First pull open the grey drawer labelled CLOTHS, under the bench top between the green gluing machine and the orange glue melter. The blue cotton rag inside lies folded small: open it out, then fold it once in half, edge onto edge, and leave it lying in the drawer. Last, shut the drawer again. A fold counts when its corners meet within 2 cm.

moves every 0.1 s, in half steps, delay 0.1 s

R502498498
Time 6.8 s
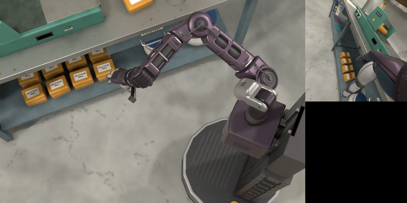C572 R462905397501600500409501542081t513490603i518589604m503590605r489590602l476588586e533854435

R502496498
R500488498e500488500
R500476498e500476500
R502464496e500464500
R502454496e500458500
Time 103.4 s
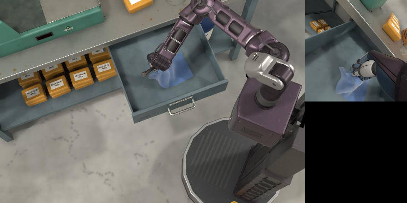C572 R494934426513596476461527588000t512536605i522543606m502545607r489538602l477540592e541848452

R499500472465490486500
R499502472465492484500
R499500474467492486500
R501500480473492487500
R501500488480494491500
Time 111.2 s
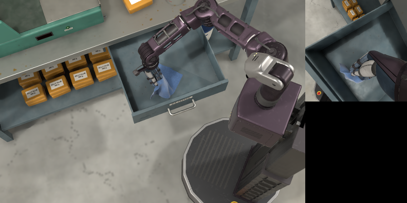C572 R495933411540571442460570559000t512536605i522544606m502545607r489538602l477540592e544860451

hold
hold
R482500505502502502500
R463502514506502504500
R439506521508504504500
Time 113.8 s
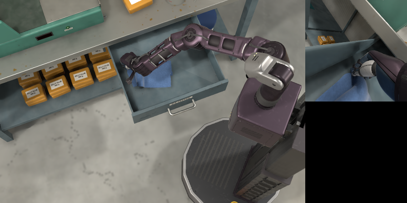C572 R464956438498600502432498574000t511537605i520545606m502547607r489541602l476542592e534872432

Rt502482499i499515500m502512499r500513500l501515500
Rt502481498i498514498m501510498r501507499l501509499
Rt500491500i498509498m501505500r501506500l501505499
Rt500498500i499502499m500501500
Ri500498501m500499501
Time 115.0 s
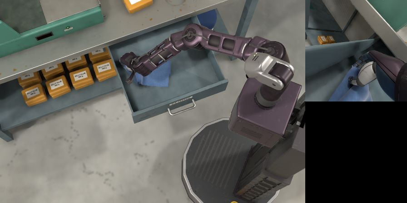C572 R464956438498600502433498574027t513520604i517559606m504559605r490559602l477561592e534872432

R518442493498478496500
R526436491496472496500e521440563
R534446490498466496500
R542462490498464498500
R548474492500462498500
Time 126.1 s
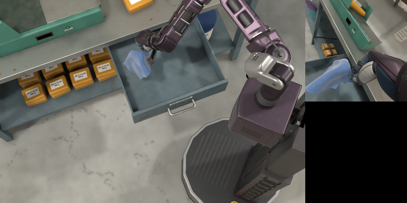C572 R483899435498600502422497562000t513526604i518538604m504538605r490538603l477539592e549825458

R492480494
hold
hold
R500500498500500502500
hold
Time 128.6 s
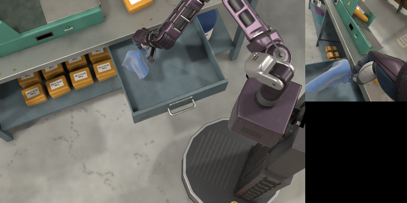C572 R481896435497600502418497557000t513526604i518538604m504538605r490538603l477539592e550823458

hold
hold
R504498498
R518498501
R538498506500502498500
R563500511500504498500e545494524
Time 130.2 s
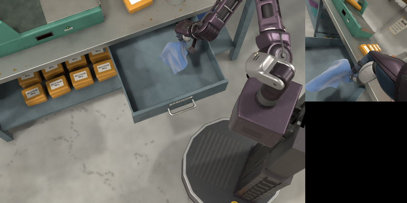C572 R522898443499600500423500564000t513526604i518538604m504538605r490538603l477539592e586828471

R453576478500506498500
R445574477500504500500
R445568477500504500500
R443566479500506500500e419534472
R441564479
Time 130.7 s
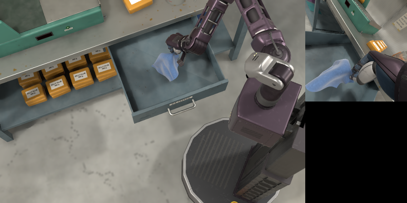C572 R512916438501600500427501568000t513526604i518538604m504538605r490538603l477539592e566838467

R439564479502504502500
R441562479500506502500
R443562481500506502500
R443558481500506502500e448544457
R445554481500506500500e450538454
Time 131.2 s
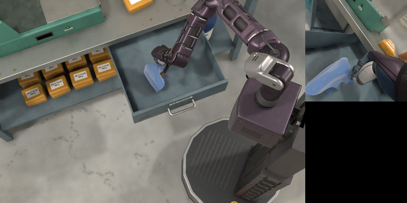C572 R497933433501600499430501571000t513526604i518538604m504538605r490538603l477539592e549849458

R447550481500506500500e456538454
R447550483502508502500e462544452
R445550483502508502500e463544448
R447550485500508500500e465544444
R449550485500508500500e469544441
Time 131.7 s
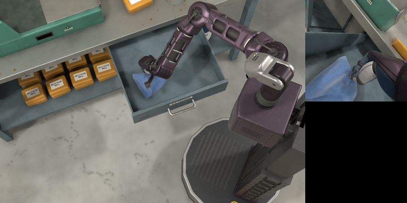C572 R484945429501600500434501575000t513526604i518538604m504538605r490538603l477539592e538860445

R459540488500506502500e473534449
R470526492500504502500e482524463
R484512495e493514480
hold
hold
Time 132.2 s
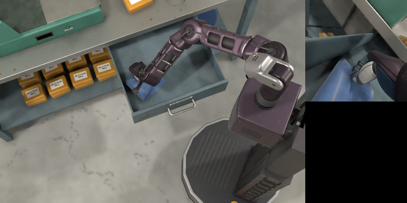C572 R474955426501600499438501579000t513526604i518538604m504538605r490538603l477539592e533867434

hold
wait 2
Rt502519493i499491495m500496497r500501500l500501500
Rt501511496i500500499m499504499r499507500l499506501
Rt500499500i501513502m499515500r499515501l499514501
Rt500493501i501519501m499516501r499516500l499519501
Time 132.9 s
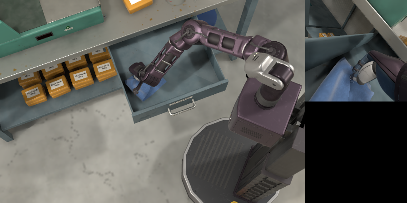C572 R474955426500600499438501579000t512527604i516540604m505539605r490540602l476541592e533867434

Rt500490501i500518500m499513499r500514500l500514500
Rt500492501m500510500r501509499l501506499
Ri500504500l501504499
Rt500499500l501503499
hold
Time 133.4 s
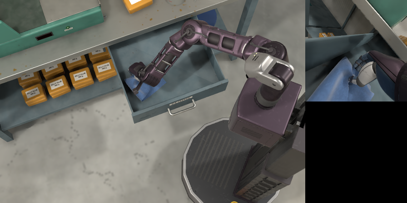C572 R474955426500600499438501579026t512520604i517559605m504558605r490559602l476558592e533867434

hold
hold
R504480500t500493500i500506500m500506500r500507500l500507500
R508462500502498500500
R520444503502494500500
R534444504500492500500r500502500
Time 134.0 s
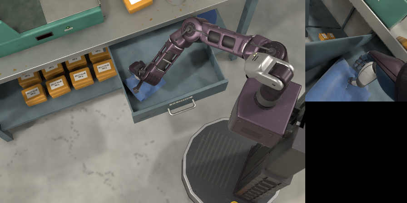C572 R474952426500600500438500578035t512516604i518563605m504563605r490564602l477566592e533865437

R554464507500494500500i500501500m500501500
R567494511500494500500e534486542
R565520511e532502530
R550534508e525514517
R530544503500498498500
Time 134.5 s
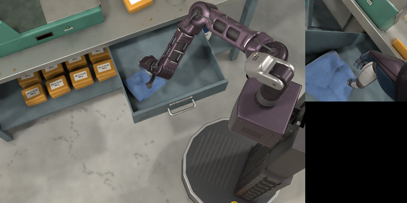C572 R487946429500600500434500575040t512513604i518565605m504565605r490566602l477568592e540859448

R512546499
R504540498500500500500e512538491
R502528498e514534495
R502516500
hold
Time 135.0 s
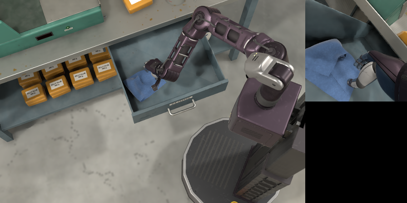C572 R491956430500600500433500574040t512513604i518565605m504565605r490566602l477568592e543867447

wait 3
R500500498
hold
R500502498
R506502500
R516502503500502500500
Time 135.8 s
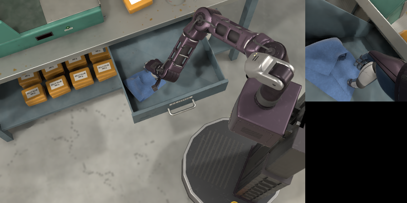C572 R491958430500600500433500574040t512513604i518565605m504565605r490566602l477568592e544868446

R530502506500504500500
R545502512500506500500
R551502513500506500500
R553502513500506500500
R551502513500506500500
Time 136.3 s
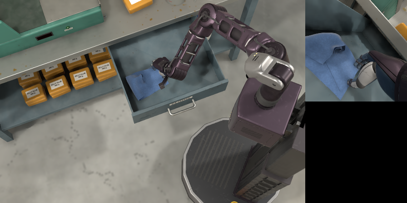C572 R500958433500600500436500577040t512513604i518565605m504565605r490566602l477568592e549869450

R553502513500508500500
R553502515500508500500
R553502515500506500500
R553502515500506498500
R553502513500506498500
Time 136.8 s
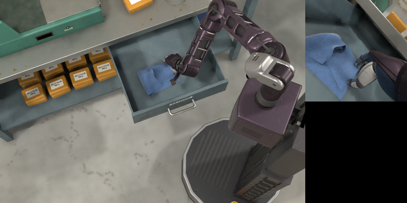C572 R513958437500600500441500580040t513513604i518565605m504565605r490566602l477568592e558869456

R547502512500506500500t500500501m499500500
R537502510500506500500
R522502505
hold
hold
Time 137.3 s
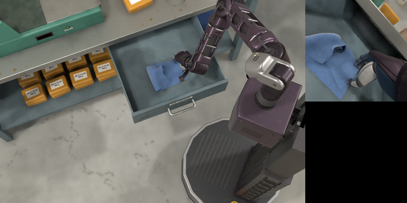C572 R522958440500600499444500583039t513513605i518565605m503565605r490566602l477568592e565869460

hold
R500482500t499506499i500495500m501495500r500495500l500495500
R500460498502498500500
R498444498502490500500i500495500r500495500l500495500e511462519
R498442496500482500500t501506499i500497500m500499500r500494500l500495500e513454521
R498450498500472500500t502519495i500490498m500496499r500494500l500495500
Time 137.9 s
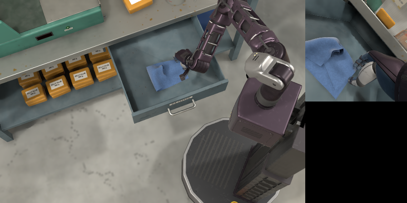C572 R522953440500600500443500582030t512518604i518561605m504561605r490562602l477563592e566865462

R496462498500464500500t501504500i500497500m500499500r500495500l500495500e531468520
R494470498500460500500t501511497i500492498m500495499r500501500l500501500e537480516
R492472498500460500500t499490503i500504501m500500501e541482516
R492474496500460500500t499491502i500504501e541484514
R490474498500460500500e535480512
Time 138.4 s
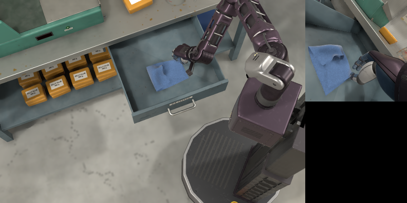C572 R520942440500600500421500561012t514530602i518553604m504557605r490558602l476560592e574857467

R492474498500460500500
R492474498500460500500i500501500
R494474496500460500500e532480508
R494474498500462500500
R494480498500470500500
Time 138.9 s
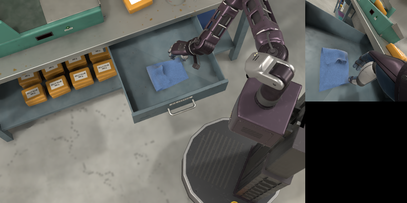C572 R518936439500600500405500530026t512520605i518559606m504558606r490559602l476561592e581852469

R494486498500478500500
R496492498500488500500
hold
hold
hold
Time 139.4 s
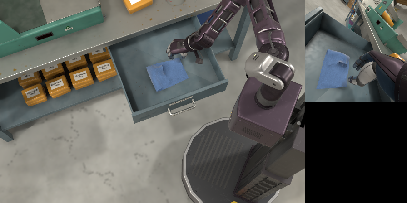C572 R517933439500600500401500513026t512520605i518559606m504558606r490559602l476561592e583849470

R492508494500494504500t500491500i500509500m500509500r500509500l500509500
R484518491498486508500
R471526487499478514500
R465530486499472520500
R461534484499470522500
R463536484499470522500
